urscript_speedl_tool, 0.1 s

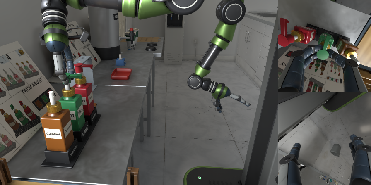R 462 544 1028, 66 75 7, -63 50 60, 126, tips 0 -75 146, 12 74 147, -12 74 147. L -214 228 624, 4 99 10, 10 10 -99, 12, tips 0 13 145, 12 -14 145, -12 -17 146. Base. Camera 1217, -1 41 91, 100 2 0

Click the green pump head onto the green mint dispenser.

speedl(in_tool([0.000, 0.000, 0.000, 0.00, 0.00, 0.00]), a=5) # right
rq_move(0) # right
set_thumb([0.000, 0.000, 0.000]) # right
set_index([0.000, 0.000, 0.000]) # right
set_middle([0.000, 0.000, 0.000]) # right
speedl(in_tool([-0.002, 0.006, -0.002, 0.00, 0.00, 0.00]), a=5) # left
rq_move(254) # left
set_thumb([0.000, 0.000, 0.000]) # left
set_index([0.000, 0.000, 0.000]) # left
set_middle([0.000, 0.000, 0.000]) # left
set_base([0.000, 0.000, 0.00])
